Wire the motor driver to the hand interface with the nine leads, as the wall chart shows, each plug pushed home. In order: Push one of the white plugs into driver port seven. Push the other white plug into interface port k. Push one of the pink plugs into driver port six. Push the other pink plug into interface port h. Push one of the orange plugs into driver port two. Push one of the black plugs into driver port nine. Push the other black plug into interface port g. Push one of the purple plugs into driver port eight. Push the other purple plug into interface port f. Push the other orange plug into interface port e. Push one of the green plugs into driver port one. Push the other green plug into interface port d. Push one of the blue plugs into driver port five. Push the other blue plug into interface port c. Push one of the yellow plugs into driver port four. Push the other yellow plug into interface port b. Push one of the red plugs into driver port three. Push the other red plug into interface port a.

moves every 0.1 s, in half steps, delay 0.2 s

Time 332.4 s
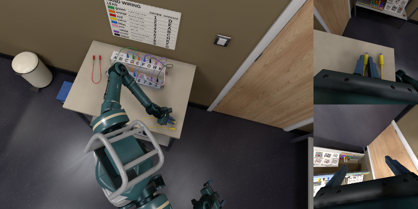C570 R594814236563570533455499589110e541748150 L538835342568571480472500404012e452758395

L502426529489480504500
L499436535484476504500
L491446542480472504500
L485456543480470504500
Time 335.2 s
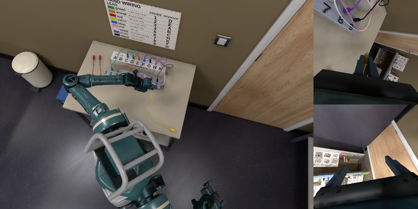C570 R594814236563570533455499589110e541748150 L505797388571570509570428503012e393752372

L472496524480470497500
L472496524480470497500
L471498523479470495500e485512476
L472500524479470495500
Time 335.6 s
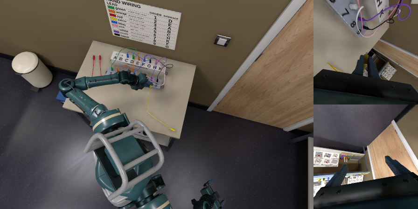C570 R594814236563570533455499589110e541747150 L499796393571570514564429531012e388754367

L472500524479470495500
L474500523478470494500
L474500523478470494500
L474500523480470493500e492512482
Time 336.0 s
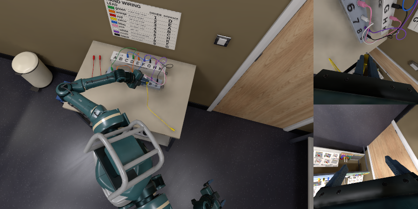C570 R594814236563570533455499589110e541748150 L493796398569570519551434555012e385756362

L472500524480470493500
L472500524480470493500
L473500522481470494500
L473500522480470493500
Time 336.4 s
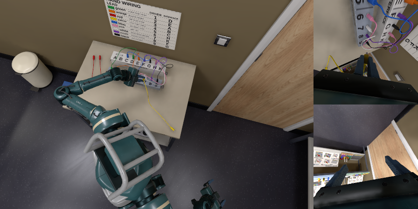C570 R594814236563570533455499589110e541748150 L487796403568569523532443575012e383757358

L473500522480470493500e494510485
L474500523480470493500
L474500523482470492500
L472500524482470492500
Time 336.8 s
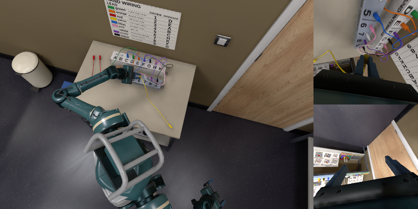C570 R594814236563570533455499589110e541748150 L481796408566570528510454588012e381758354

L472500524481468490500
L472500524481468490500e496510489
L472500527482470492500
L472500529484470491500
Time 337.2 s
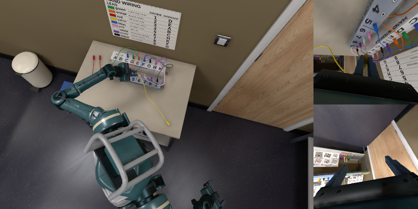C570 R594814236563570533455499589110e541748150 L475796414564570533486468594012e380759352

L471502530484468491500
L470508528485468490500
L471522530485468490500e500512491
L472536532485468490500
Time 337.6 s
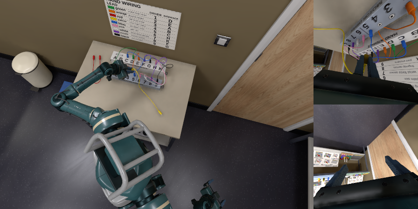C570 R594814236563570533455499589110e541748150 L469796420560570539461483591012e379760350

L472552529488472491500
L477566524492478493500e504518498
L486576517
L495574507499496498500e507520505
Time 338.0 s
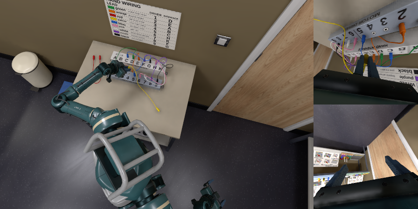C570 R594814236563570533455499589110e541747150 L462803426556570545440496580012e379763349

L499554503
L498530501
L499512498
hold
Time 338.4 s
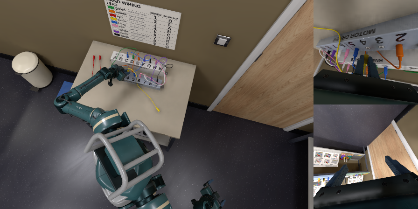C570 R594814236563570533455499589110e541748150 L461818429554570547436499577012e381767349

hold
hold
L501502502
L502506504
L501506502
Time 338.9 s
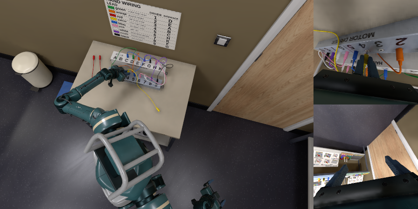C570 R594814236563570533455499589110e541748150 L460820429554570547436499577012e381767349

L500504500
L500506500
L500506500
L500508500
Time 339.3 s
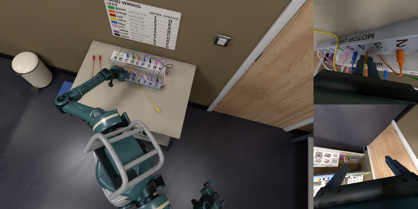C570 R594814236563570533455499589110e541748150 L461821429554570547436499577012e381767350

L500510500
hold
hold
hold
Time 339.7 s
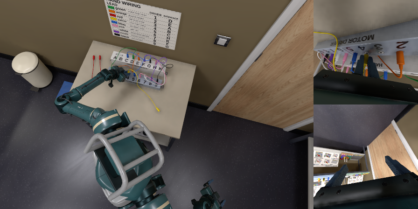C570 R594814236563570533455498589110e541748150 L461822429555569547436498577012e381767350

L501508502
L501512502e504506503
L501514502
L501516502
L501518502
L501520502
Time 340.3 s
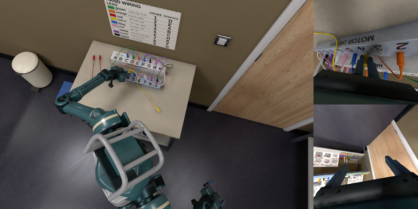C570 R594814235563570533455498589110e541748150 L461823429555569547436498577012e381768350

L501518502
hold
L501518502
hold
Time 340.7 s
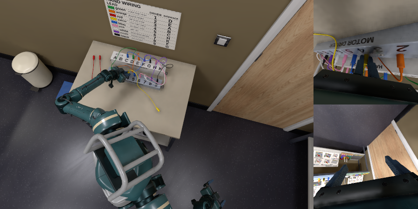C570 R594814235563570533455498589110e541748150 L461824429555569547436498577012e381768350

hold
L501510502
L499504503
L501500502
L501498502
L501496502
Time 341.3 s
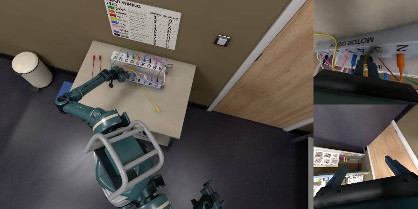C570 R594814236563570533455499589110e541748150 L461824429555570546436499577012e381768350

hold
hold
L501496502500500500514
L501496502500500500512e501506497
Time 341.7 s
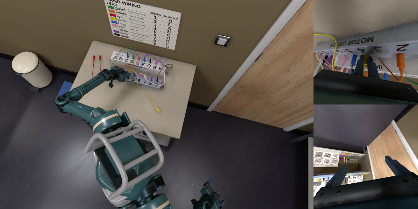C570 R594814236563570533455499589110e541748150 L461824429554570546436499577012e381767350

hold
L497502499
L493496495e494490494
L484484488e487470489
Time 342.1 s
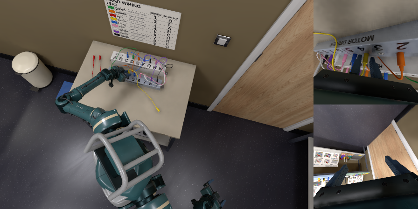C570 R594814236563570533455499589110e541748150 L461823429554570546436499577024e382768350

L482470485
L485462485500500500506
L487460489e485472485
L485458490e485458490
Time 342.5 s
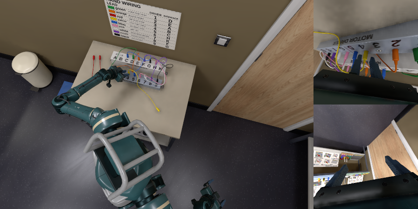C570 R594814236563570533455499589110e541747151 L458818427554570546436499577024e379763348

L487456489
L487456489
L491468491
L496486497
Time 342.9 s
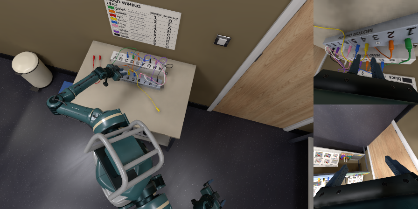C570 R594814236563570533455499589110e541748150 L455809424554570546436499577030e376756344

L498498501500502500505
hold
L500500500
L500500500500500500497
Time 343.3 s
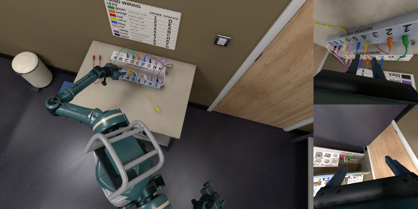C570 R594814236563570533455499589110e541748150 L453806424555570546437499577035e375755342

hold
hold
hold
L515496485493488508500
L527490469486478517500
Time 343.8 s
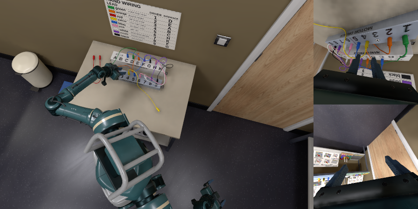C570 R594814236563570533455499589110e541748150 L453806424555570546437499577032e375755342

L533488464483474519500
L533490464482474517500
L531492465481474515500
L531492465479474516500
